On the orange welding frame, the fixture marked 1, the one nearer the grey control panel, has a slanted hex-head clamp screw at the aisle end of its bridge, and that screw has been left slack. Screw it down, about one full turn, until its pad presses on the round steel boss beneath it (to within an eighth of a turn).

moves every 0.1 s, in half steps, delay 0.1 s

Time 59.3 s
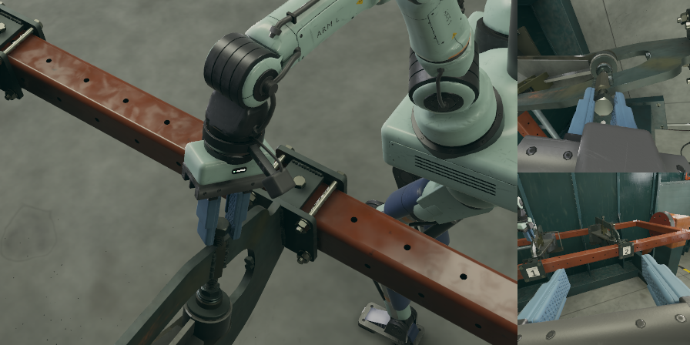C551 R536684594419507442441489580094e650682594 L477720400483595475590526535026e539671468

hold
hold
hold
hold
L500500500500502500535
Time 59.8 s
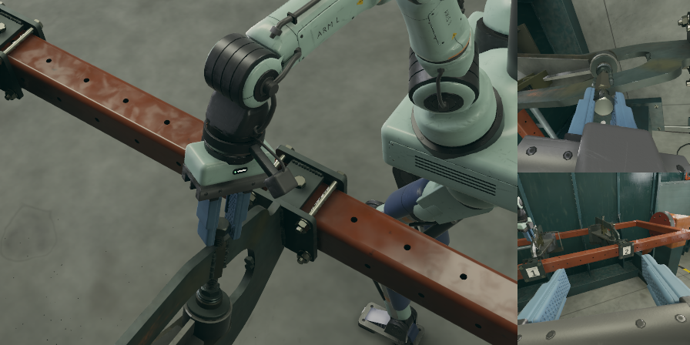C551 R536684594419507442441489580094e650682594 L477720400482595475586527543025e539671468

hold
hold
hold
hold
L501486504
L506466509500498500500
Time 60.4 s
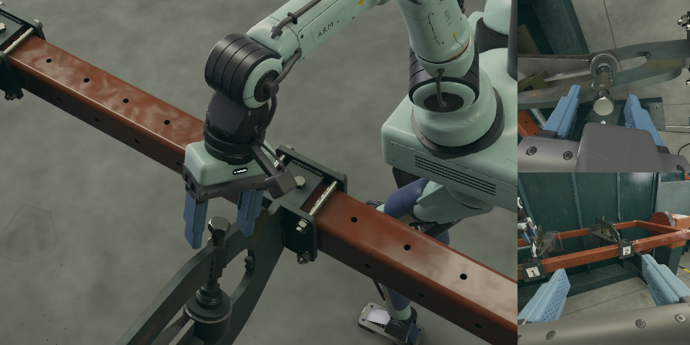C551 R536684594419507442441489580094e650682594 L477720400482595476586527542060e539671468

L513444517497492505500
L519430525496484511500
L535430536493476521500
L549434549490472527500
L559444560489472530500
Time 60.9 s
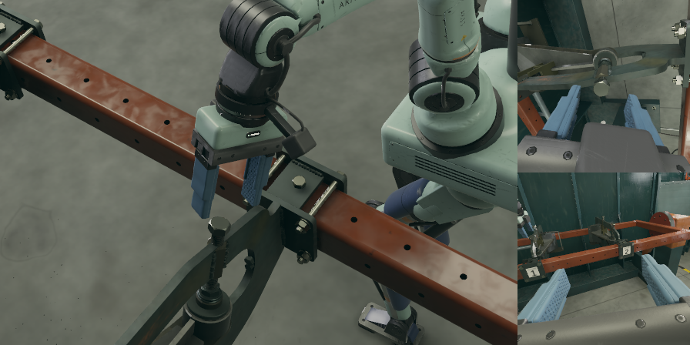C551 R536684594419507442441489580094e650682594 L481709405478593471580535549060e548669468

L560452562487474530500
L545468548491480523500
L525484528
hold
hold
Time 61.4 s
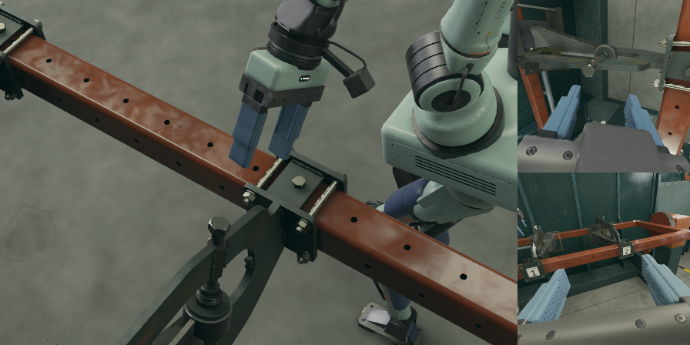C551 R536684594419507442441489580094e650682594 L490701415468586461565550557060e571667475

hold
L502500500
hold
hold
hold
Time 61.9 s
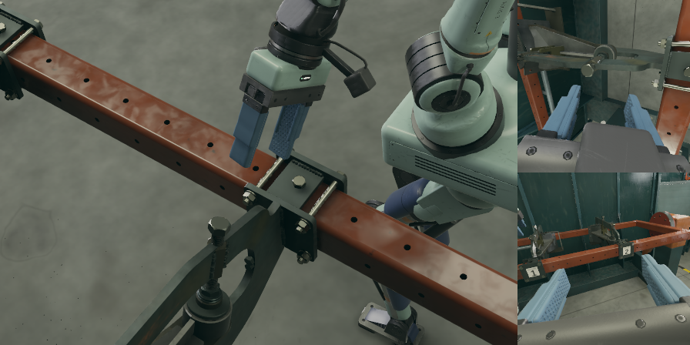C551 R536684594419507442441489580094e650682594 L490701415468586461565550557060e572667475

hold
hold
hold
hold
hold
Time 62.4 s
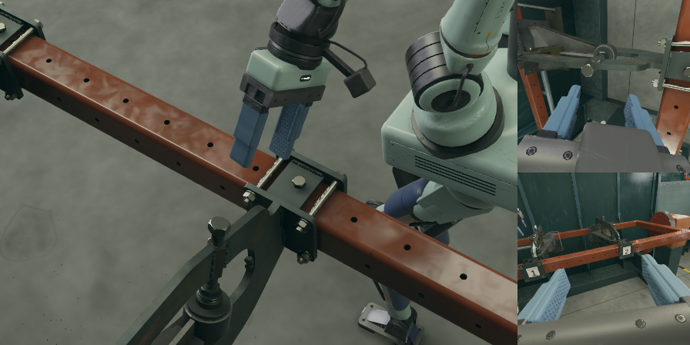C551 R536684594419507442441489580094e650682594 L490701415468586461565550557060e572667475

done
